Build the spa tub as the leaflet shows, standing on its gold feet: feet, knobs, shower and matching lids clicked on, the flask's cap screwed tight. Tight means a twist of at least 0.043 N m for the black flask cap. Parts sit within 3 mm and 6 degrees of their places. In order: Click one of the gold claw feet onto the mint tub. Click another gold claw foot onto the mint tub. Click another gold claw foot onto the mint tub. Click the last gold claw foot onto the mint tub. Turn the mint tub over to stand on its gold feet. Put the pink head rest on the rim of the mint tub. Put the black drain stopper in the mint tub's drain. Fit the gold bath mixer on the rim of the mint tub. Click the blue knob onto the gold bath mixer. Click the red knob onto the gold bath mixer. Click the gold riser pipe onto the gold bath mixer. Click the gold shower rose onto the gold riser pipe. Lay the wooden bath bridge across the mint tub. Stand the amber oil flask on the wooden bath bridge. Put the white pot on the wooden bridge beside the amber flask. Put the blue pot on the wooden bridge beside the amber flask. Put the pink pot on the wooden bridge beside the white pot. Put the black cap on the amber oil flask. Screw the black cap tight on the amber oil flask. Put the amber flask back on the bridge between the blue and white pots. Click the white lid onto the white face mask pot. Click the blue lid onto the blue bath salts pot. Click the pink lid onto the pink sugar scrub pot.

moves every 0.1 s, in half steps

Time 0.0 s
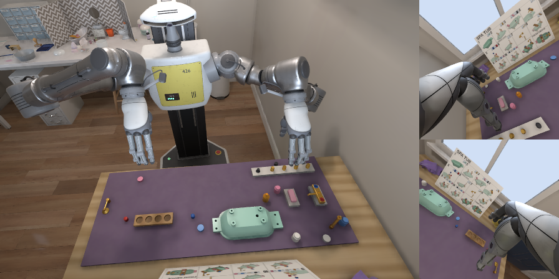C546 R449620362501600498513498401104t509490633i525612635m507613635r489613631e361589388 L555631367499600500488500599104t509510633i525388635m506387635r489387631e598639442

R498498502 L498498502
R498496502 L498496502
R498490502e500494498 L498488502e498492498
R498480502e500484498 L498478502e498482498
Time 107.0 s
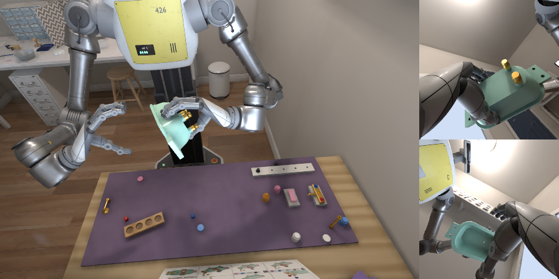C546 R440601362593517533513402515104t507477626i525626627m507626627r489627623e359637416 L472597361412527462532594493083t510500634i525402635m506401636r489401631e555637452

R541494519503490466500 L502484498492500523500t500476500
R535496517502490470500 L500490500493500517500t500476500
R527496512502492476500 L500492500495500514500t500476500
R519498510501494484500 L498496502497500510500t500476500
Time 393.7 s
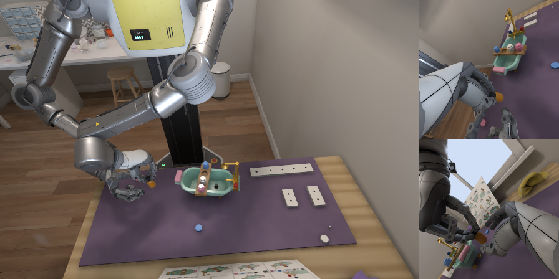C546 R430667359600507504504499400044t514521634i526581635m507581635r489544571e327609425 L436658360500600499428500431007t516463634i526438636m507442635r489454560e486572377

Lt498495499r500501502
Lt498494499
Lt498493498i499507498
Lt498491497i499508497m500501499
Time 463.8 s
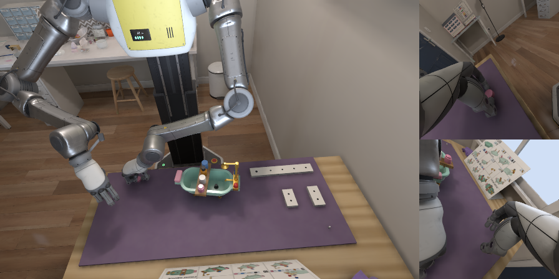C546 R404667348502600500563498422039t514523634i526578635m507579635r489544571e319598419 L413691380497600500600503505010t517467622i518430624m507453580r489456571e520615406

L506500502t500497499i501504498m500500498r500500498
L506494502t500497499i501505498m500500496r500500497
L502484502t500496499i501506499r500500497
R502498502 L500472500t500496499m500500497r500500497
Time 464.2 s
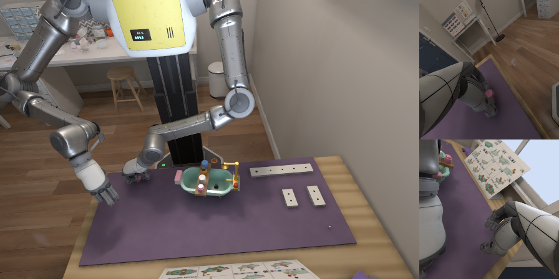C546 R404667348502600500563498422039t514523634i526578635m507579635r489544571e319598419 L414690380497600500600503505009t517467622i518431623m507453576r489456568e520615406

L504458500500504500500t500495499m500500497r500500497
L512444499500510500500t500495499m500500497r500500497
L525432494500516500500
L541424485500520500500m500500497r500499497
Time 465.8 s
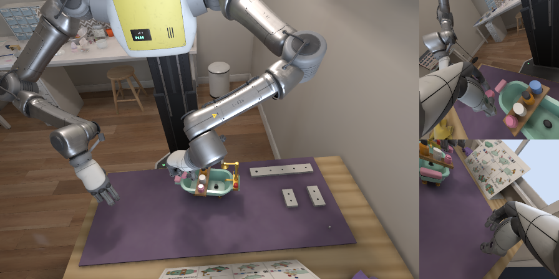C546 R404667348502600500563498422039t514523634i526578635m507579635r489544571e319598420 L473651356497600501587503451009t517467622i518431624m507452569r489454562e557567390

L570516475500520498500
L545524484500516498500
L523526494500512498500
L508522499
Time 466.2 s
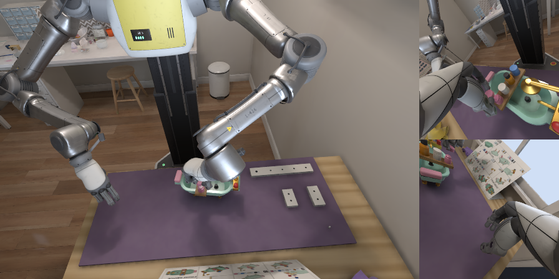C546 R404667348502600500563498422039t514523634i526578635m507579635r489544571e319598420 L483656351498600501580503441009t517467622i518431624m507452569r489454562e557570390

L502514502500502498500
L500508502
hold
hold
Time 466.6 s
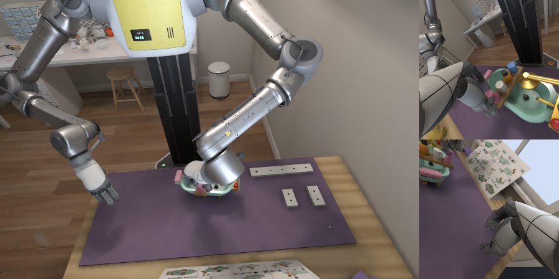C546 R404667348502600500563498422039t514523634i526578635m507579635r489544571e319598420 L483658351499600501580502440009t517467622i518431624m507452569r489454562e556571390

hold
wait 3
L502504504500500502500
L502508506502500502500
L502508506
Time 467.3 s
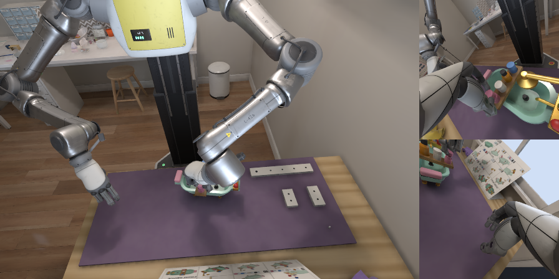C546 R404667348502600500563498422039t514523634i526578635m507579635r489544571e319598420 L483660352498600502580503440009t517467622i518431624m507452569r489454562e556572391

hold
hold
L500498502
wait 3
L500500502
L500504502
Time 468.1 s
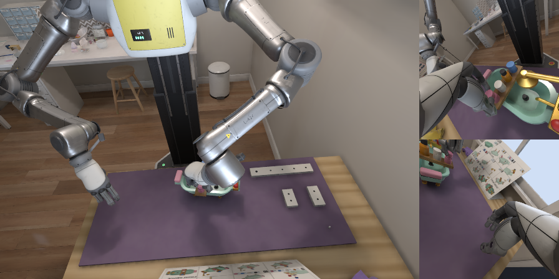C546 R404667348502600500563498422039t514523634i526578635m507579635r489544571e319598420 L483660352498600502580503440009t517467622i518431624m507452569r489454562e555572390

hold
L500502504e494498496
hold
L502500502
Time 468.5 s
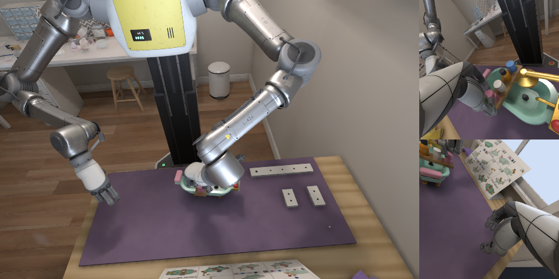C546 R404667348502600500563498422039t514523634i526578635m507579635r489544571e319598419 L483661352498600502580503440009t517467622i518431624m507452569r489454562e555572390

hold
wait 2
L500500504
hold
L502500502
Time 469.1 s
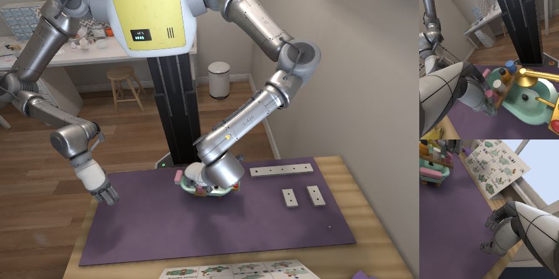C546 R404667348502600500563498422039t514523634i526578635m507579635r489544571e319598419 L483661352498600502580503440009t517467622i518431624m507452569r489454562e555572390

hold
hold
L500498502
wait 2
L500502502
L500506502
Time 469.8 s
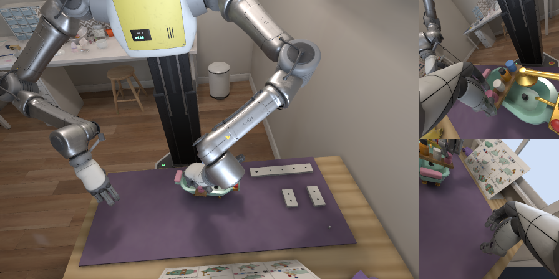C546 R404667348502600500563498422039t514523634i526578635m507579635r489544571e319598419 L483662352498600502580503440009t517467622i518431624m507452569r489454562e555573390

L502508502
L502506502
hold
L502504504
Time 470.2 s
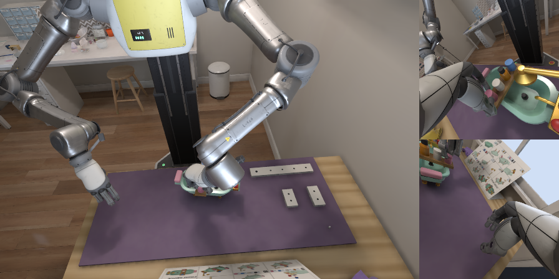C546 R404667348502600500563498422039t514523634i526578635m507579635r489544571e319598419 L483663352498600502580503440009t517467622i518431624m507452569r489454562e554574390

hold
hold
hold
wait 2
L502498502
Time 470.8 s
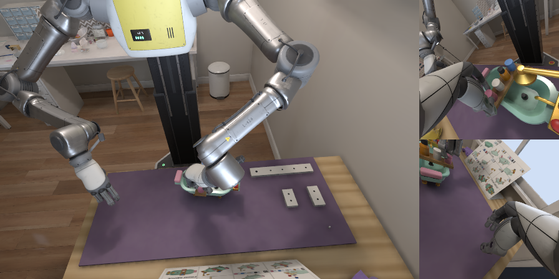C546 R404667348502600500563498422039t514523634i526578635m507579635r489544571e319598419 L483663352498600502580503440009t517467622i518432624m507452569r489454562e554574390

L502494502
L502494502
Lt501496499i500504498
L500496502t501498500i500502499m500500502r500500501
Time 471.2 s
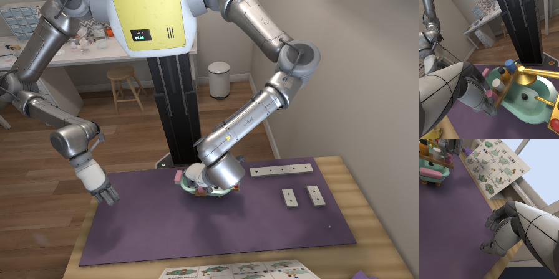C546 R404667348502600500563498422039t514523634i526578635m507579635r489544571e319598419 L483662352498600502580503440009t517467622i518431624m507452569r489454562e555573390

Lm500500503r500501502
Lt501498499
Lt501497499m500500502r500501502
hold
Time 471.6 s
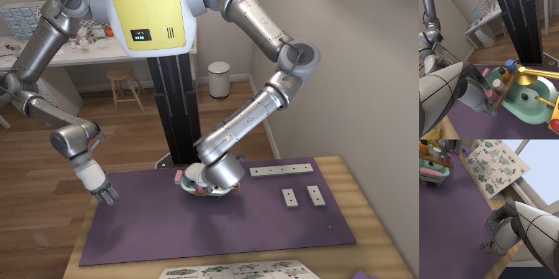C546 R404667348502600500563498422039t514523634i526578635m507579635r489544571e319598419 L483662352498600502580503440010t517467622i518431624m507452573r489456565e555573390

hold
L500502502t500499500i500501500
L500506502t500501500i500501500r500500499
Li500499500m500500499
Lt500501500
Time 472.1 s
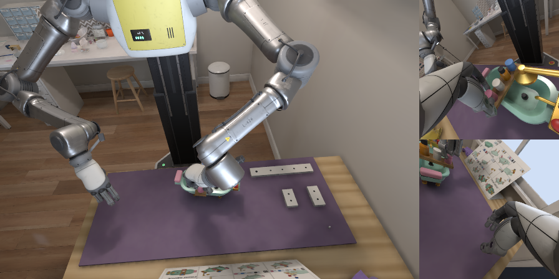C546 R404667348502600500563498422039t514523634i526578635m507579635r489544571e319598419 L483663352498600502580503440011t517468622i518430624m507452572r489456564e554574390

Lt500501500i500498500
L502498504t500502500
L502490502t499505500i499495500m500500501r500500501
L500480502t499506500i499494500m500501504r500501504
L500464502m500501506r500501505
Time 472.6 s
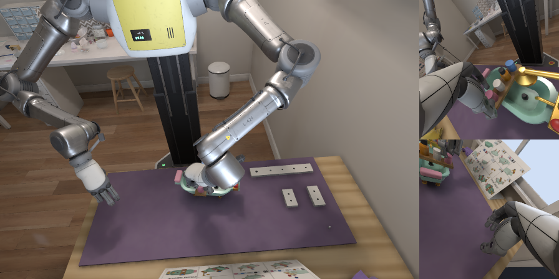C546 R404667348502600500563498422039t514523634i526578635m507579635r489544571e319598419 L483661352498600502580503440018t516473622i517425624m507453573r489456565e555573390

L502450502m500500506r500501505
L502434502e513458493
L500422502m500500502r500500502
L500416502
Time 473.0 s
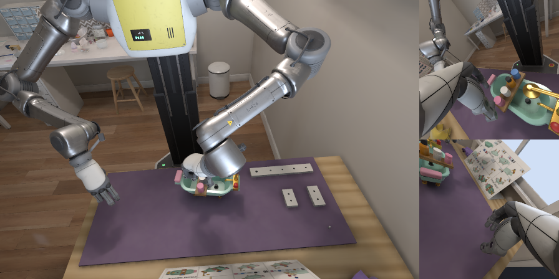C546 R404667348502600500563498422039t514523634i526578635m507579635r489544571e319598420 L483648352498600502580503440021t515475622i517423624m507453579r489457570e559564390

L500420502
L500434502m500500501r500500501
L502452502
L502474502
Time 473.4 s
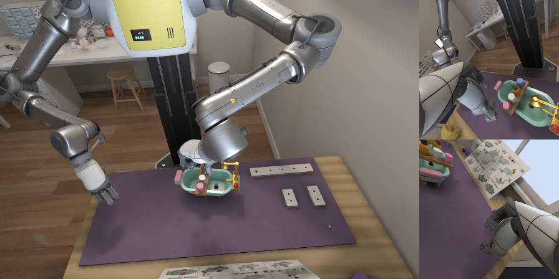C546 R404667348502600500563498422039t514523634i526578635m507579635r489544571e319598420 L483634352498600502580503440021t515475622i517423624m507453580r489457571e562557390

hold
hold
hold
Lt499503503i500496504m499500504
Lt497512509i502485510m499495523
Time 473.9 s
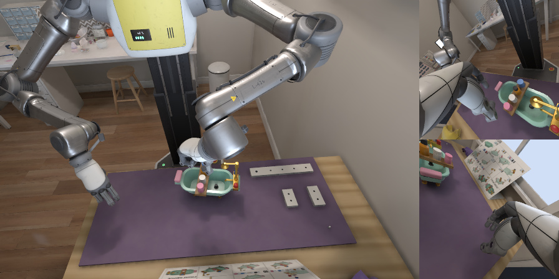C546 R404667348502600500563498422039t514523634i526578635m507579635r489544571e319598419 L483633352498600502580503440022t515476623i517422625m507453581r489457571e562557390

Lt495524512i505473511m498472546
Lt495528507i505475506m499446547
Lt496522501i506482500m498443529
Li505492499m503465508
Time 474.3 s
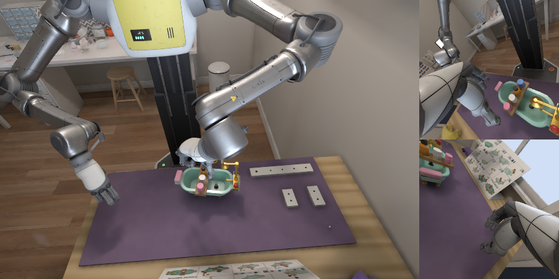C546 R404667348502600500563498422039t514523634i526578635m507579635r489544571e319598419 L483633352498600502580503440090t510505634i522392635m505405635r489457571e562557390

Lm502483500
Lt500502500m502493500
hold
hold
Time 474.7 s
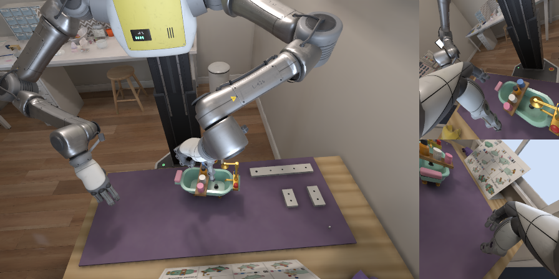C546 R404667348502600500563498422039t514523634i526578635m507579635r489544571e319598419 L483633352498600502580503440104t509510633i526388635m507388635r489457571e562557390

L500496502500496500500t501496501i500503501m500502500e498494498
L502494502500490500500t501492501i500507501m500506500
L502492502500484500500t502490500i500510500m500509500
L504490504500480500500t502490500i500510500m500510500
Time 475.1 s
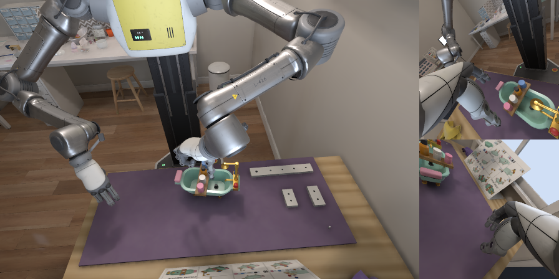C546 R404667348502600500563498422039t514523634i526578635m507579635r489544571e319598420 L483632352498600502584503445092t510502634i526396636m507393635r489457571e564555391

L507486507500472502500t502490500i500509499m500511500
L509486507500466502500t502490500i500509500m500511500
L513488507500464500500t502490500i500510500m500511500
L515488507500464500500t502489500i500511500m500511500e532478527
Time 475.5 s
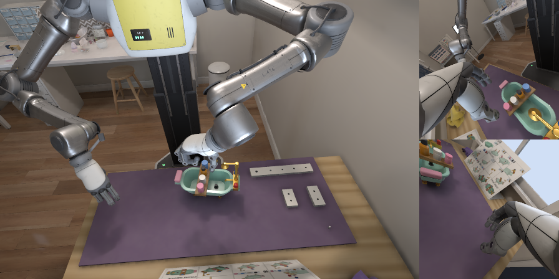C546 R404667348502600500563498422039t514523634i526578635m507579635r489544571e319598420 L485630352497600502594503467066t512490634i526408636m507407635r489457571e570552397

L515490507500462502500t502490500i500511500m500511500
L517490507500462502500t502490500i500511500m500511500
L519492510500462500500t501491500i500511500m500511500
L519492512498462500500t501492500i500505500m500505500
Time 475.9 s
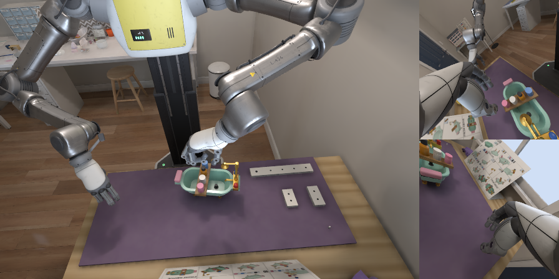C546 R404667348502600500563498422039t514523634i526578635m507579635r489544571e319598419 L489628353497600501600503495040t514477634i526422636m507421635r489457571e577548403

L519494512498462500500t500498500i500504500m500505500
L521496510500462500500t500498500i500502500
L521496508500462500500i500503500r500500499
L521496510500462502500t500494499i500504499m500503499r500500497
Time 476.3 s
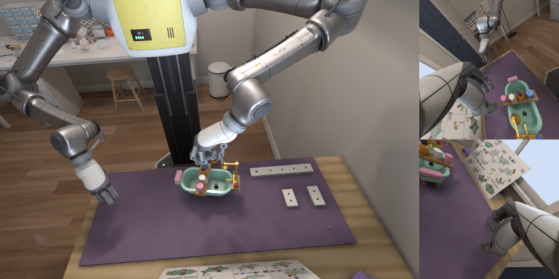C546 R404667348502600500563498422039t514523634i526578635m507579635r489544571e319598419 L494627355497600500597503523032t515474634i526426636m507426635r489457571e583545411

L519496512500462502500t500499500i500501500m500501500r500499500
L521498512500462500500i500499500r500500501
L521500512498460500500m500499500
L521502510498460500500
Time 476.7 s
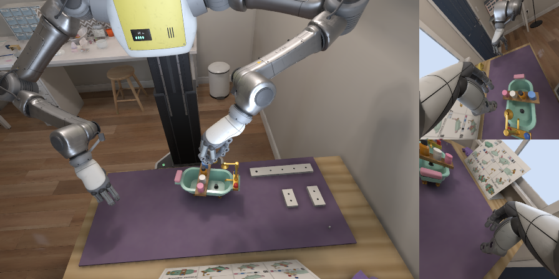C546 R404667348502600500563498422039t514523634i526578635m507579635r489544571e319598419 L498627357497600499586503550030t515472634i526427635m507427635r489457571e589549420

L521502510500462500500
L521502510500462500500
L519504510500462500500
L519504512500462500500
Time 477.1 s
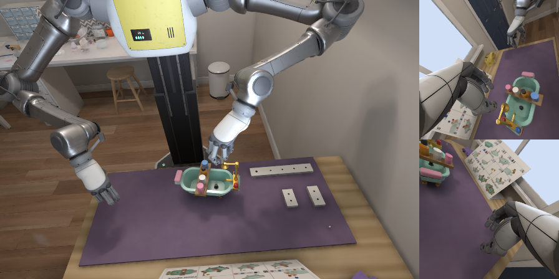C546 R404667348502600500563498422039t514523634i526578635m507579635r489544571e319598419 L503627358497600499569503573030t515473634i526426635m507426635r489457571e592557428

L517504511498462500500
L517506509498462500500
L515508507500462500500
L515508507500462498500e495530508
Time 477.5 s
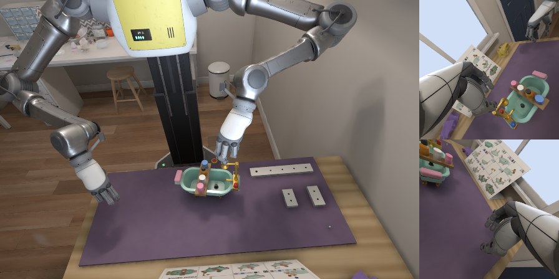C546 R404667348502600500563498422039t514523634i526578635m507579635r489544571e319598419 L507628360497600498545504589030t515473634i526426635m507426635r489457571e592565434

L513510507500462498500e492530501
L511512507500462500500
L510512505500464500500
L506510504500470498500
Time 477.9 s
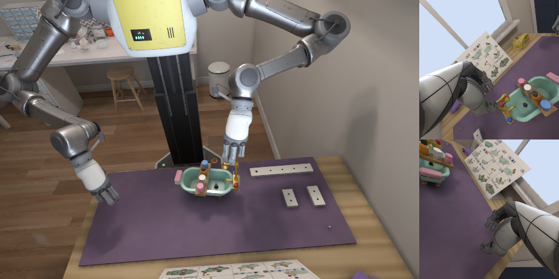C546 R404667348502600500563498422039t514523634i526578635m507579635r489544571e319598419 L510631360497600497518503598030t515473634i526426635m507426635r489457571e591572435

L502510504500476498500
L498508504500482498500
L500510502500490498500
L500512502
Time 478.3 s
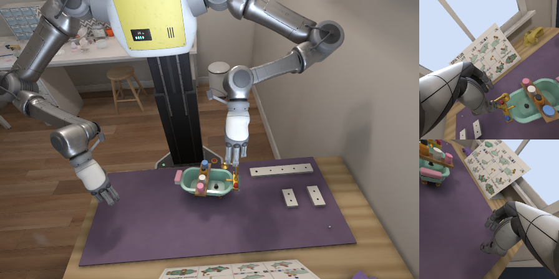C546 R404667348502600500563498422039t514523634i526578635m507579635r489544571e319598419 L511633361498600497504503600030t515473634i526426635m507426635r489457571e588577434

L500510502
L500504504500500500500
hold
hold
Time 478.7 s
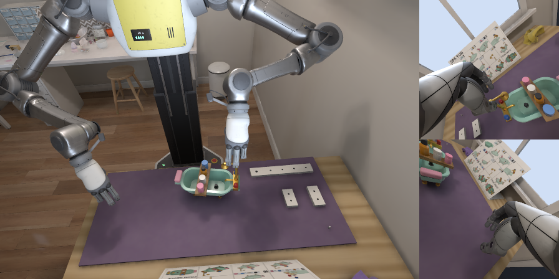C546 R404667348502600500563498422039t514523634i526578635m507579635r489544571e319598419 L511635361498600497504503600030t515473634i526426635m507426635r489457571e588578435

hold
L496512500
L492524499500502498500
L494526502
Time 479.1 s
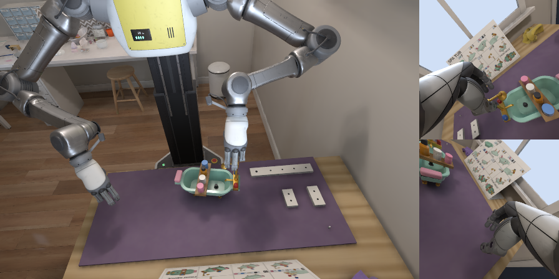C546 R404667348502600500563498422039t514523634i526578635m507579635r489544571e319598419 L510637361499600497505503600030t515473634i526426635m507426635r489457571e587580434

L498520502
L500514502
L500510502
hold
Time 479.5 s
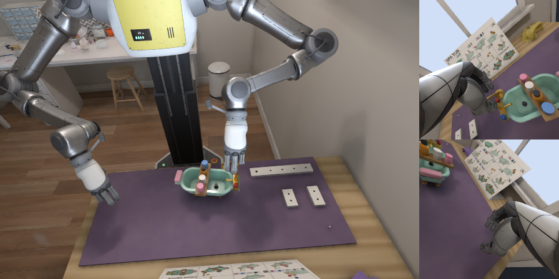C546 R404667348502600500563498422039t514523634i526578635m507579635r489544571e319598419 L510641360499600497505503600030t515473634i526426635m507426635r489457571e586583435

L500502502
hold
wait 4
Lt501497500i500503500m500503500
Lt501495500i500505500m500504500
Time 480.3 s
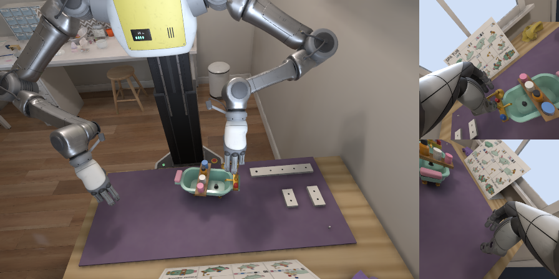C546 R404667348502600500563498422039t514523634i526578635m507579635r489544571e319598419 L510642360499600497505503600029t515472634i526427635m507427635r489457571e586583435

Li500505500m500504500
Lt501496500i500505500m500504500
Lt501497500i500505500m500504500
Lt501497500i500505500m500504500
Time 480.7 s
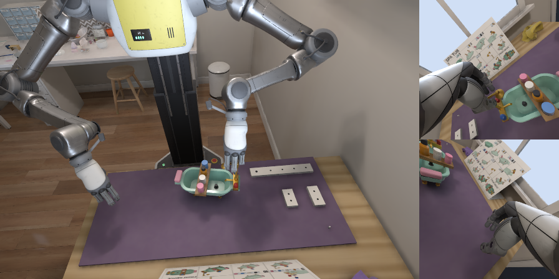C546 R404667348502600500563498422039t514523634i526578635m507579635r489544571e319598419 L510642360499600497505503600018t516467634i526434635m507432635r489457571e586583435

Lt501497500i500505500m500504500
Lt501497500i500505500m500504500
Lt501497500i500505500m500504500
Lt501497500i500506500m500505500
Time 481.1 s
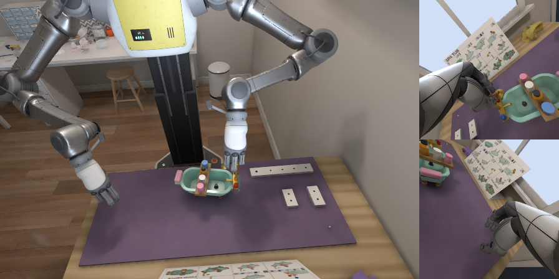C546 R404667348502600500563498422039t514523634i526578635m507579635r489544571e319598419 L510642360499600497505503600008t516463634i526440636m507437635r489457571e586583435

Lt501497500i500506500m500505500
Lt501496500m500505500
Lt500501500i499501499m500505500
Lt500496499i499504498m500501499
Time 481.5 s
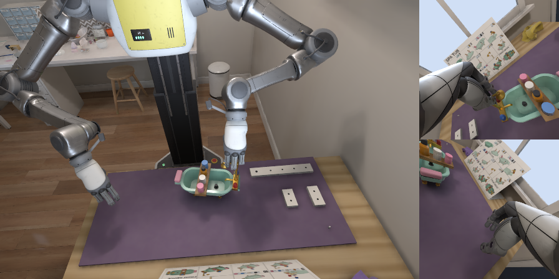C546 R404667348502600500563498422039t514523634i526578635m507579635r489544571e319598419 L510641360499600497505503600003t516462635i526443636m507442636r489457571e586583435

Lt501491497i498505498m500502498r500500497
Lt501489497m500501498
Lt501490497m500503498r500500497
Lt500496499i500503499m500502499r500500499
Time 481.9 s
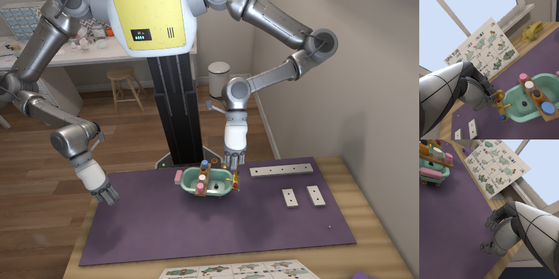C546 R404667348502600500563498422039t514523634i526578635m507579635r489544571e319598419 L510642360499600497505503600002t517461634i525443636m507442635r489457569e586583435

Lt500501500i500501499m500501500r500500502
Lt500502500i500500499m500499500
Li500499500
Lt500501500i500499500m500498500
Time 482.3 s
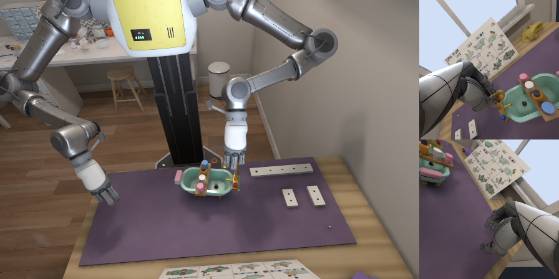C546 R404667348502600500563498422039t514523634i526578635m507579635r489544571e319598419 L510642360499600497505503600006t516463634i526442636m507441635r489457570e586583435

Lt500501500i500498500
Lt499505500i500495500m500495500
Lt499508500i500488500m500490500r500500501
Lt498510500i500486500m500488500
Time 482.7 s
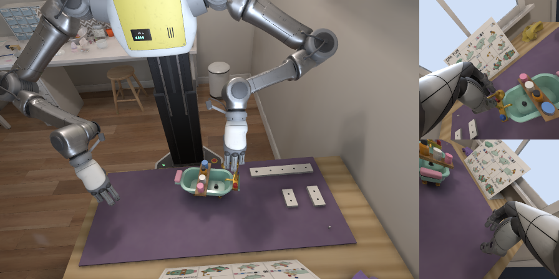C546 R404667348502600500563498422039t514523634i526578635m507579635r489544571e319598419 L510642360499600497505503600019t515469634i526434635m507433635r489457571e586583435

Lt499508500i500488500m500490501
Lt499504500
Lt500501500m500497500
Lt500499500
hold
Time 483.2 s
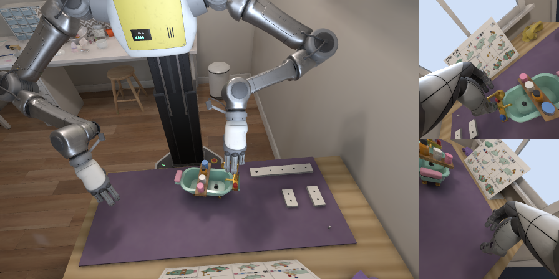C546 R404667348502600500563498422039t514523634i526578635m507579635r489544571e319598419 L510642360499600497505503600033t515474634i526425636m507425635r489457571e586583435

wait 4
L500494502
L500484502
L500472502
L500458502e507474487
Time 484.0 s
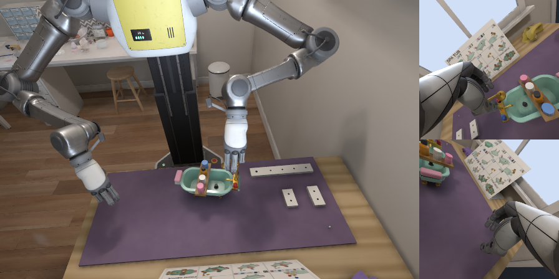C546 R404667348502600500563498422039t514523634i526578635m507579635r489544571e319598419 L510639360499600497505503600033t515474634i526425636m507425635r489457571e587581435

L501444492e508464479
L502434474e504458470
L503430458e501456464
L504432448e497456460
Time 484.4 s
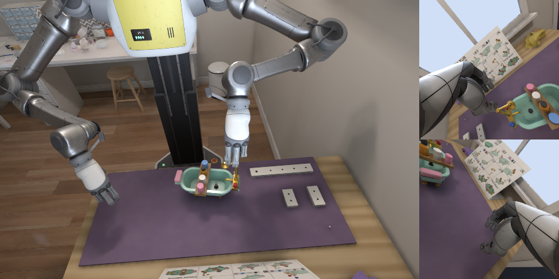C546 R404667348502600500563498422039t514523634i526578635m507579635r489544571e319598419 L510626355499600497505503600033t515474634i526425636m507425635r489457571e588573429

L502444450e493466461
L499458460e492478469
L500472474e494486479
Le497494490
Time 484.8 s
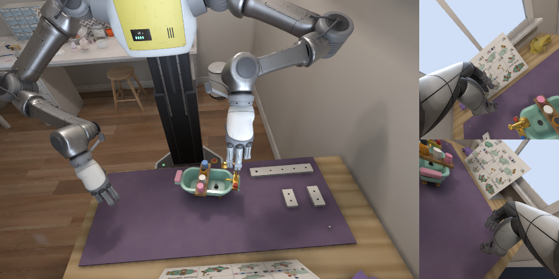C546 R404667348502600500563498422039t514523634i526578635m507579635r489544571e319598419 L511617346499600498505502600033t515474634i526425636m507425635r489457571e587567423

L500496500498500500500
hold
hold
hold
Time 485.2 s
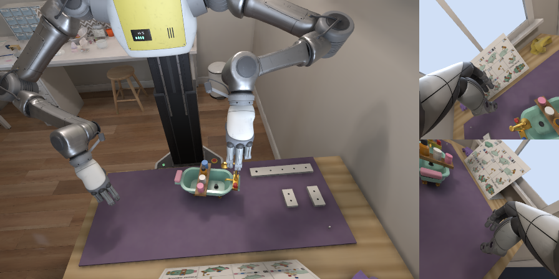C546 R404667348502600500563498422039t514523634i526578635m507579635r489544571e319598419 L511616346499600497505503600033t515474634i526425636m507425635r489457571e587567423

hold
hold
hold
hold
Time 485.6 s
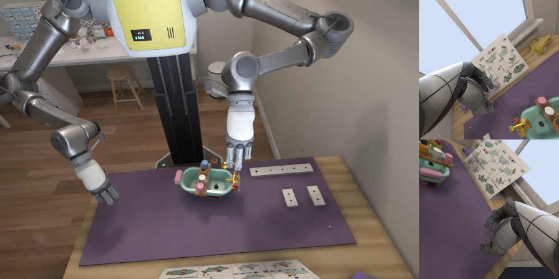C546 R404667348502600500563498422039t514523634i526578635m507579635r489544571e319598419 L511616346499600497505503600033t515474634i526425636m507425635r489457571e587567423

hold
hold
hold
hold
